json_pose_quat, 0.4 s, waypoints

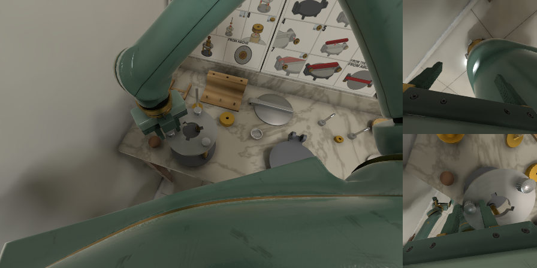R 341 21 965, 1 -2 -100, 28 -96 2, 38. L 118 235 468, 0 0 -100, 0 -100 0, 110. Base. Head -15 64. Camera 127 -16 1351, 42 -11 -90, -26 -97 0
{"right": {"position": [0.341, 0.021, 0.965], "rotation": [0.010, 0.990, 0.140, 0.003], "gripper": 0.038}, "left": {"position": [0.118, 0.235, 0.468], "rotation": [0.000, 1.000, 0.000, -0.001], "gripper": 0.110}, "base": [0.000, 0.000, 0.000], "head": [-0.261, 1.116]}

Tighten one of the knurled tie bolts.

{"right": {"rotation": [0.010, 0.805, 0.594, -0.002]}, "head": [-0.261, 1.114]}
